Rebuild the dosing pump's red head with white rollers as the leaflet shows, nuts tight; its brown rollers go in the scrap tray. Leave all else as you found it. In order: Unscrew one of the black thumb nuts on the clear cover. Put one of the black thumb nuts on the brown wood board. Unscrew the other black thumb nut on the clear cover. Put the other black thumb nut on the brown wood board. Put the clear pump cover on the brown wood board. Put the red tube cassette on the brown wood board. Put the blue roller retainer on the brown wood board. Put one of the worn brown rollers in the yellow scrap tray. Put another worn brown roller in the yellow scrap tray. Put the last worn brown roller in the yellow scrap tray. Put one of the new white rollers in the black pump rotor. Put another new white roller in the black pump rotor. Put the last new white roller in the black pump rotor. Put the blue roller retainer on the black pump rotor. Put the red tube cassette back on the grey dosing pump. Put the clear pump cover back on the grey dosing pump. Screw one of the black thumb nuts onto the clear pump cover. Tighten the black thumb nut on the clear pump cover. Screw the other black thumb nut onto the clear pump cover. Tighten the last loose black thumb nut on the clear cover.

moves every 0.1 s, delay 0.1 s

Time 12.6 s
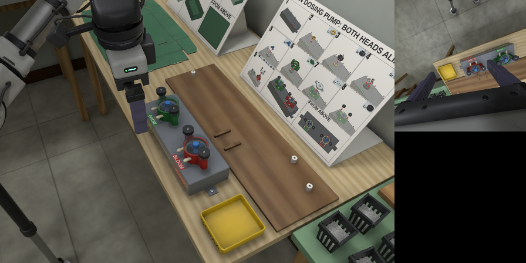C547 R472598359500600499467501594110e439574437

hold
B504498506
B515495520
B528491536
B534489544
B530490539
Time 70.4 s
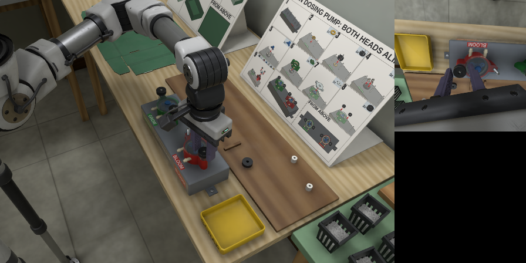C547 R503648375500600499439501579034e456603451

R500500500500555500500e500495499
R500500500500555500500e498488500
R500499500500554500500
R500500500500555500500
R500501500500551500485
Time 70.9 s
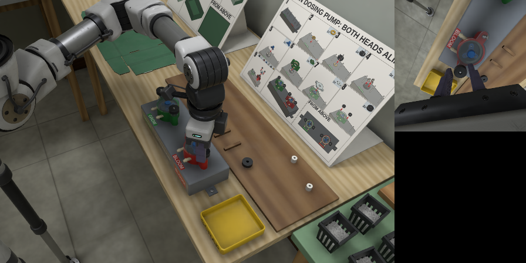C547 R503648375499600499537501593034e456602451

R500500500500533499500
R499500500500513499500
R499500500500503500500
hold
hold
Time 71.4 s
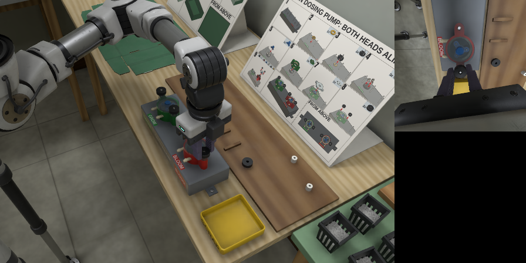C547 R503648375499600500578500562026e456605451

hold
R499501499500500501490
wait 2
R499500499500477501500
R499501499500453501500
R499501499500445500500
R499501500499445500500
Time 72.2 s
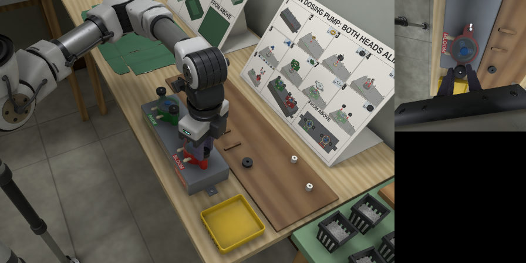C547 R503648375499600500553500585025e456603451

R500501500499445500500
R500501500500444501500
R500501500500444501500
R500501500500445500500
R500500500500445500500
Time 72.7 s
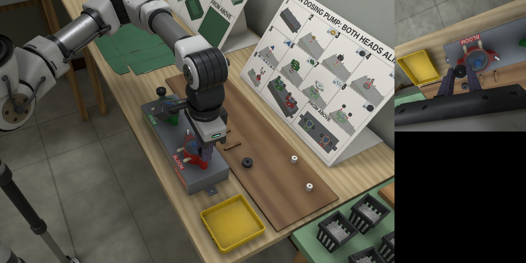C547 R503648374500600499453501588025e455596451

R500500500500445500500
R500500500500445500500
R500500500500445500500e497490500
R500500500500445500500
R500500500500445500500
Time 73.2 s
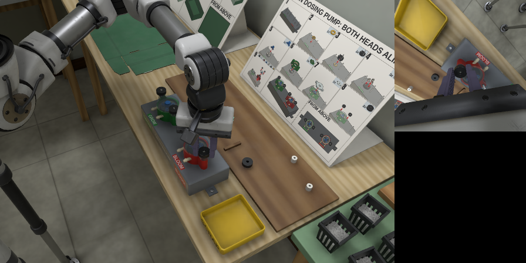C547 R504648375501600499400501505025e454590450

R499500500500445500500
R499500500500445500500
R499500500500445500500e496487498
R499500500500445500500e499499500
R498500500500445500500
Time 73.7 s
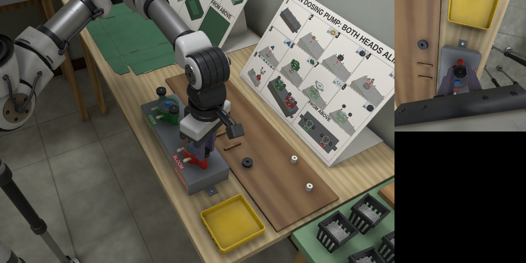C547 R504648375501600500446501416025e452582449

R498500500500445500500e500500500
R498500500501445500500e502504501
R498501499500445501500e501501500
R498501499500445501500e501504501
R498501499500445501500
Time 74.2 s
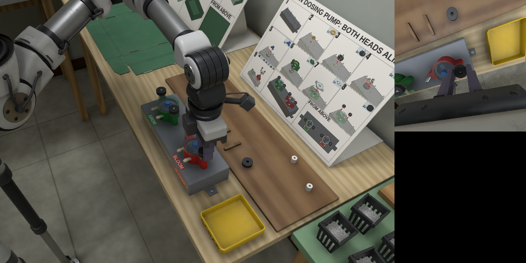C547 R503648376501600501545500411025e451582449

R498501499500446501500e501502500
R498501499500446500500e501505501
R498501499500445500500
R498500499500448501514
R498500499499468500509
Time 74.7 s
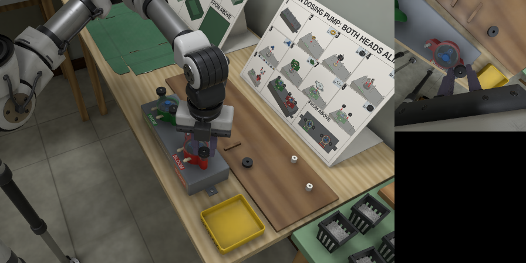C547 R503648376500600501600500493025e451581449

R499500499499489500500
hold
R500500500500504500500
R500500500500523500500e503511503
R500500500500542500500
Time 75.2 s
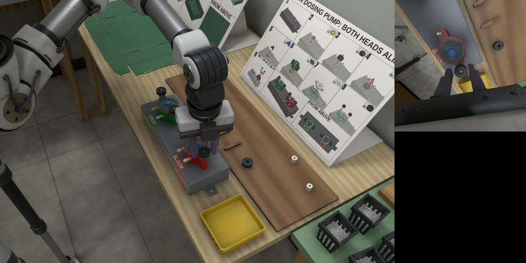C547 R502648375499600500598501520034e450579448

R500501500500551500500
R500500500500553500500
R500499499500553500500
R500500500500552500500e505516501
R500501500500552500500
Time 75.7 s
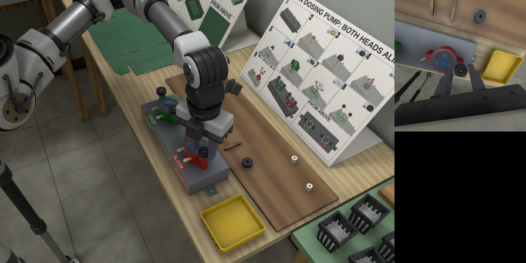C547 R503648376500600501576501435034e452587450

R500500500500553500500
R501500500500553499500
R501500500500553499500
R500500500500553500500e503514501
R500500500500553500500
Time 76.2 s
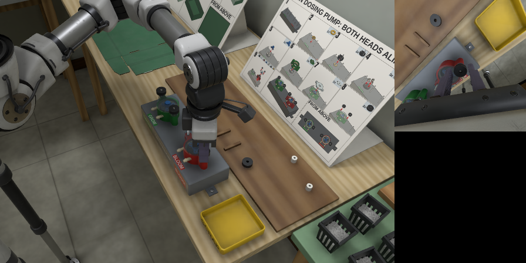C547 R503648376501600500487501401034e454595451

R500501499500552500500
R500501500500552500500
R500500500500553500500
R501500500500553500500e504512498
R501500500500553500500
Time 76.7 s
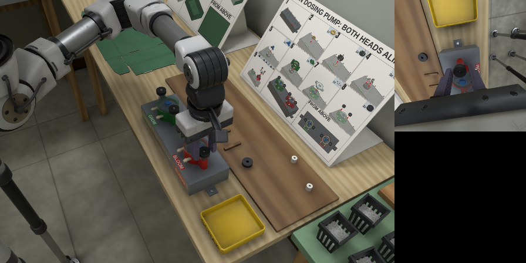C547 R504648375501600499410501457034e455601451

R500500500500552500500
R499500500500552500500e499490499
R499500500500553500500
R500500501500553500500
R500500500500553500500
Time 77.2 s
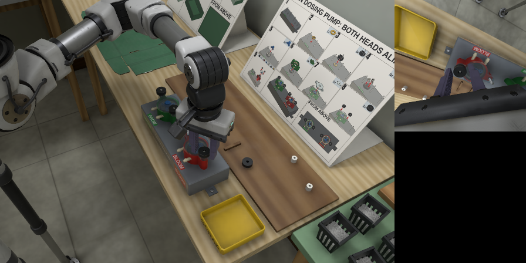C547 R503648375500600499415501553034e456602451

R500500500500553500500e500503501
R500500499500553500500e499491500
R500501499500552500500
R500500500500552500500
R500500500500553500500
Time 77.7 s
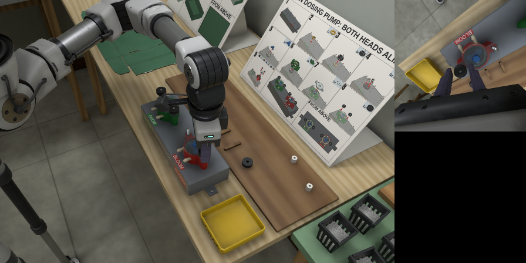C547 R503648375499600499498501600034e456602451

R500500500500549499484
R500500500500532499500
R500499500500513500500
hold
hold
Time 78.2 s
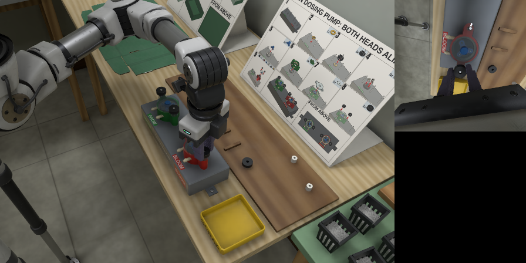C547 R503648375499600499563501578025e456606451

hold
hold
R500499499500478500490
R500499499500457500500
R500499499500449500500
R499499500500448500500
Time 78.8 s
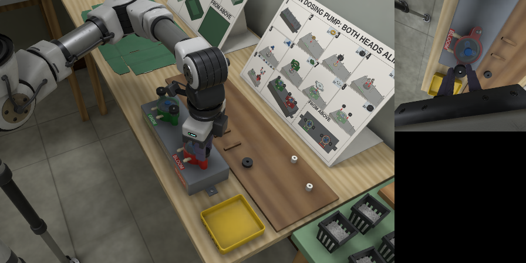C547 R503648375500600500536501593025e456604451

R499499500500448500500
R499500500500448500500
R499500500500448500500
R499500500500449500500
R499500500499449500500
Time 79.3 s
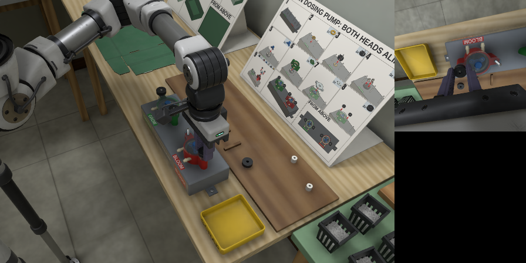C547 R503648375500600499442501582025e455598451

R499500500499448500500
R499500500500448500500
R500499500500449500500
R500499500499449500500
R500500501499448500500
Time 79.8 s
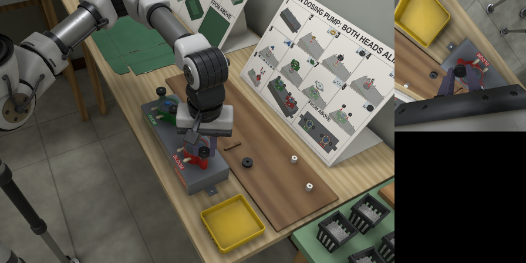C547 R504648375501600500400501498025e454591451

R499500501500448500500
R499500501500449500500
R499500500500449500500
R499500500500448500500e498487496
R499500500500448501500e501502500
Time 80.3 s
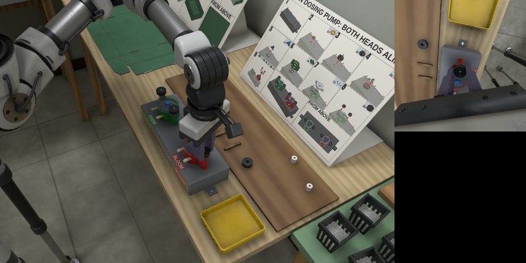C547 R504648375501600500445501416025e452583449

R499500500500449501500e501504501
R499500500500449500500
R499500500500449500500e500501500
R499500500500449500500e501504501
R499499499500448500500e500499500
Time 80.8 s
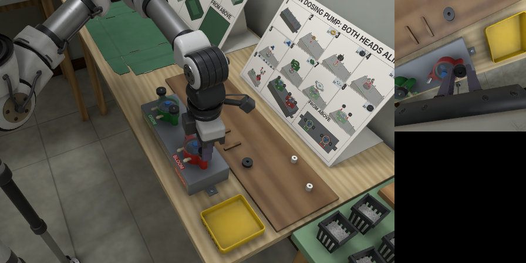C547 R503648376501600501538501408025e451582449

R498499500500447501500e501502500
R498498500500446500500
R499498500500445500500e497489497
R499498500500448500500
R499498500499468501500
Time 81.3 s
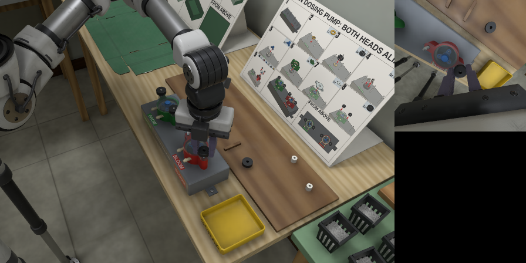C547 R503648375500600501599500483025e451580448

R499495500500489501500
R499490500e501505502
R499486500500500500500e501512505
R499490500e501510504
hold
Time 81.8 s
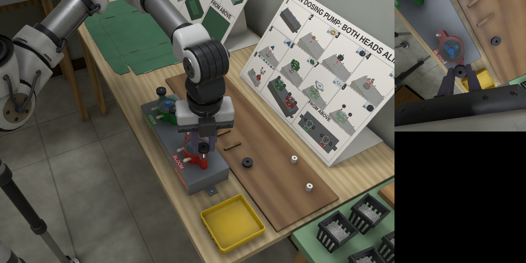C547 R502644375499600501599501512025e450579449

hold
hold
R510498508500510500500
R520496517500519500500
R530496525500526500500
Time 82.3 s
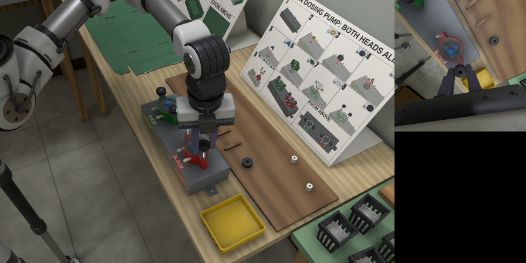C547 R504642376499600501600501506025e451581449

R537497531500530499500
R540499533500532500500
R540501533500532500500
R538505532500533499500
R535510530501534499500
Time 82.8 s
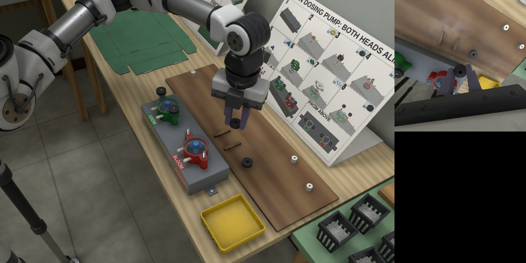C547 R523641393498600500588501453025e454588449

R530519525501535499500
R524528520500536499500
R516537513500535499500
R508543507500533499500
R503540502500528499500
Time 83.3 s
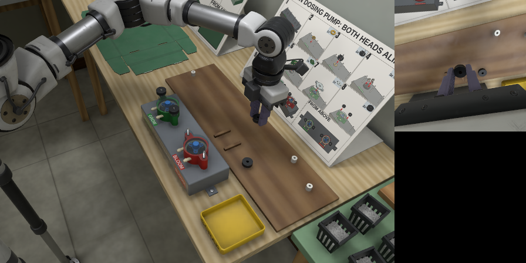C547 R538654405500600501541501409025e459599448

R501532500500521499500
R500522499500512500500
R500512499500504500500
R500506500
R500503500500500500514
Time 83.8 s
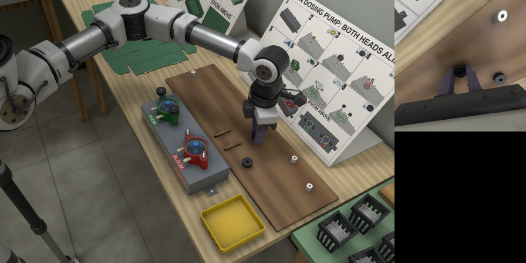C547 R539669406500600501509501400025e460607449

R500501500500500500511
hold
hold
hold
hold
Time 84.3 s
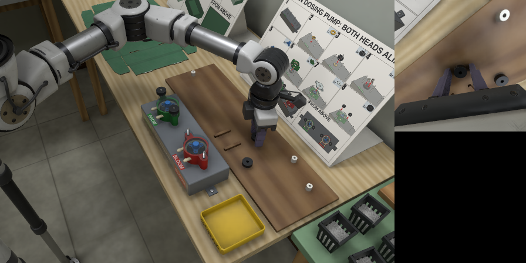C547 R539670406500600501509501400039e460607449

hold
hold
R500494500
R500486499500501500500
R500475499500508500500
R498465498500517500500e500487499
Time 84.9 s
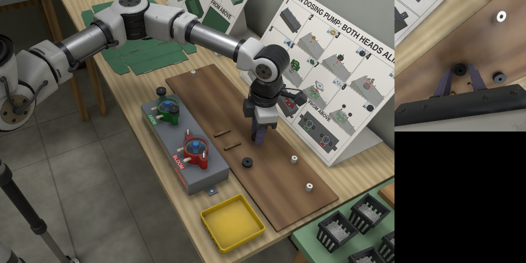C547 R539667406501600501509501400036e460606448

R494457496500524500500
R488457494500528500537
R479463488500530500500
R470473481500531500500
R462484478500529500500
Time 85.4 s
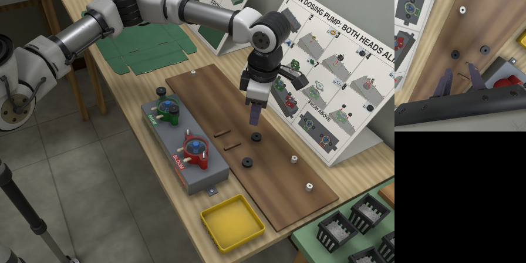C547 R534646402501600500465501406036e457597449

R457493477500526501500
R456496478500525501500
R456498478500524501500
R456503477500522501500e490508508
R459510478500520501500
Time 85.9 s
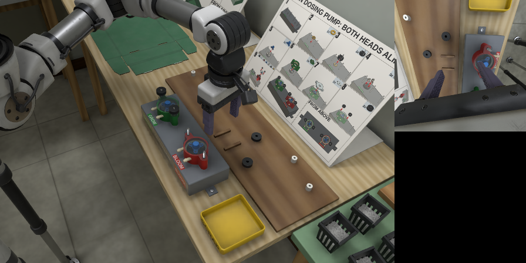C547 R511641390502600500423502436073e449595455

R472518484499514501500
R486523492499507501500
R495521498
R499515500500501500483
R500508501500500500500
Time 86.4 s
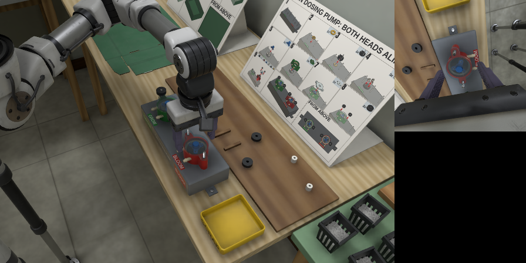C547 R499649383501600500411501454073e447601457

hold
hold
R499500499
hold
R498499499
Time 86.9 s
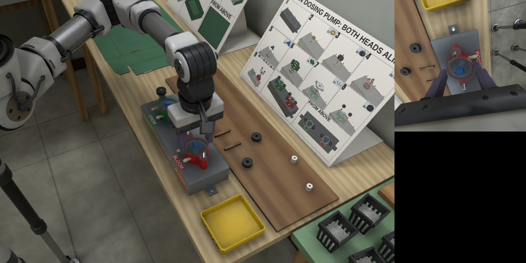C547 R499651384501600500411501454059e447602457

R499493499500500500496
R499486500
R499482500
R500484500
R500489500
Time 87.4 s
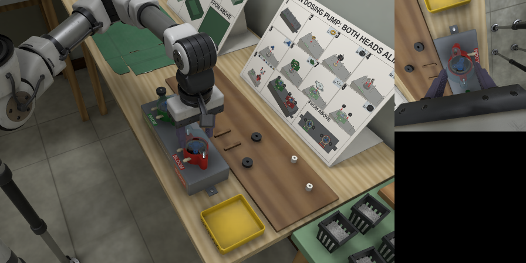C547 R499646384501600500411501454058e446599457

hold
hold
hold
R509496509
R520493518
R529494527
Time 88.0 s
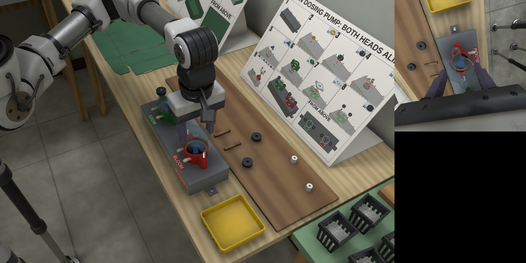C547 R500643385501600500411501454058e446598457

R534499532
R533511533
R528524529
R521536521
R513543512
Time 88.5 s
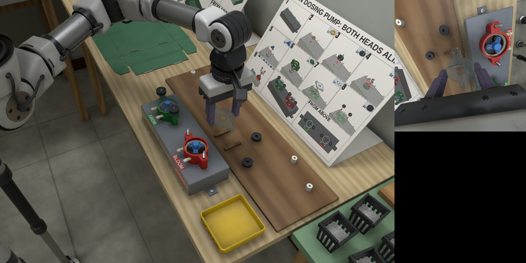C547 R517647401501600499411500454058e447601457

R505542504
R500535500
R499523500e500515501
R500513500
R500507500
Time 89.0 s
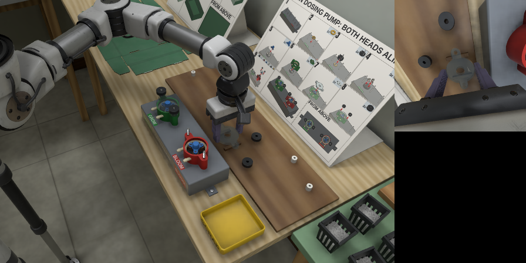C547 R520666404501600500411501454058e447611458

R500503500500500500514
hold
hold
hold
hold
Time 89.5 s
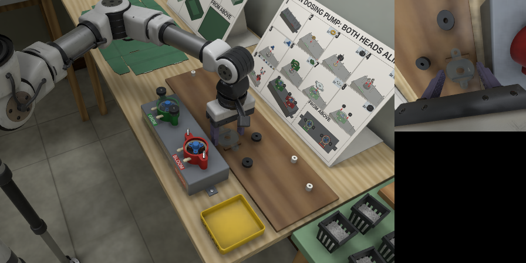C547 R520668404501600500411501454072e447612458

hold
R500496499
R500490499
R501475499
R500461497
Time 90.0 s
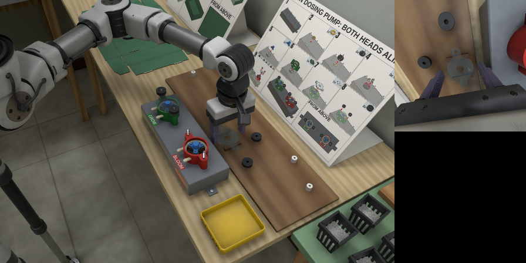C547 R520665404501600500411501454072e447611458

R494455491
R486456485
R475467476
R467482469
R463496466
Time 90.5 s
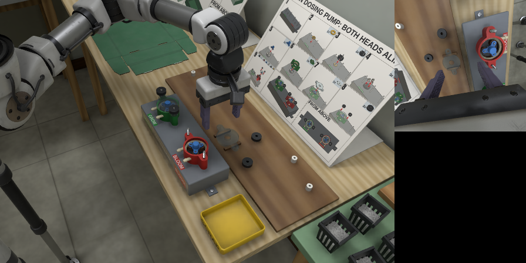C547 R512644395502600500411502454072e447599457

R464506468e501504500
R475518477e503511500
R488526488
R496522496
R499515499
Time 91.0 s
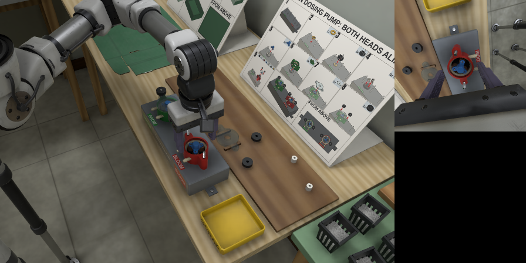C547 R499651383501600500411501454072e447601457

R501511501
R501510501
R500506501
R500502500
hold
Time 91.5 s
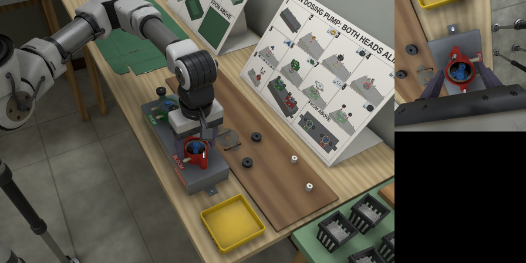C547 R499656384501600500411501454072e447604457

R500500500500500500481
hold
R500500500
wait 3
R500498500
R501491501500500500493
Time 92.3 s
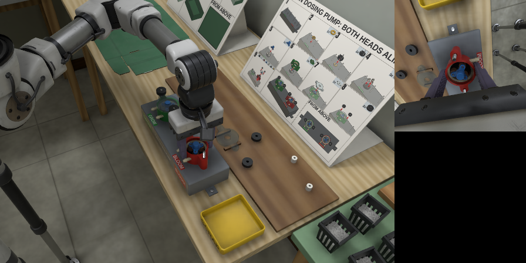C547 R499656384501600500411501454058e447604457

R501482501500500500504
R501477500
R501476500
R501475500
R500476500
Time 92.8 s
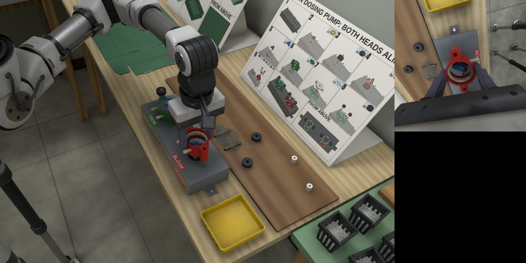C547 R499647384501600500411501454058e447600457

R500485500
hold
hold
hold
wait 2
R502495510
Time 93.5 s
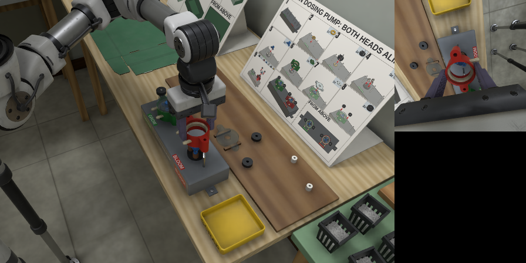C547 R500640384501600500411501454058e447596456

R504492522e483489507
R506493535e475484509
R508496544
R510498549
R510500550
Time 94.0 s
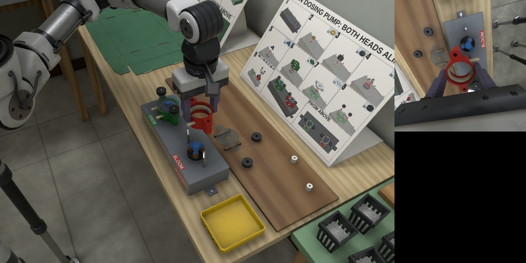C547 R502637398501600500411501454058e438592460

R509502549
R508507547
R506519541
R505532534
R504540522
